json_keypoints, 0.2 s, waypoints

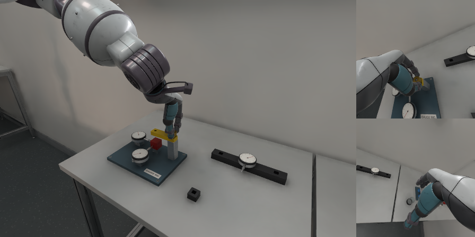R 654 -272 298, 0 0 -100, 100 0 0, 119, tips 21 -13 152, 30 130 154, 6 130 155. L 667 196 124, 0 0 -100, -78 -62 -1, 14, tips 25 -38 152, 32 -77 156, 6 -68 152. Camera 364 -251 439, 53 72 -45, 81 -59 0
{"right": {"points": [654.2, -271.9, 417.7, 584.8, -271.9, 297.6, 723.8, -272.0, 297.7], "thumb": [21.3, -13.5, 151.9], "index": [30.0, 129.6, 153.6], "middle": [5.7, 130.3, 154.5]}, "left": {"points": [666.9, 195.7, 243.9, 654.0, 185.3, 123.9, 680.9, 206.6, 124.0], "thumb": [25.2, -38.0, 152.1], "index": [32.0, -76.9, 155.5], "middle": [5.7, -68.4, 152.2]}}

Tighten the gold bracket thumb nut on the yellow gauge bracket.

{"right": {"points": [654.6, -272.3, 417.4, 585.2, -272.3, 297.3, 724.2, -272.4, 297.4], "index": [30.0, 129.5, 153.6], "middle": [5.7, 130.2, 154.5]}, "left": {"points": [667.2, 194.8, 243.9, 659.5, 189.2, 123.9, 676.2, 200.6, 124.0], "thumb": [22.2, -61.7, 144.2], "index": [29.6, -52.3, 146.3], "middle": [6.4, -66.4, 151.2]}}
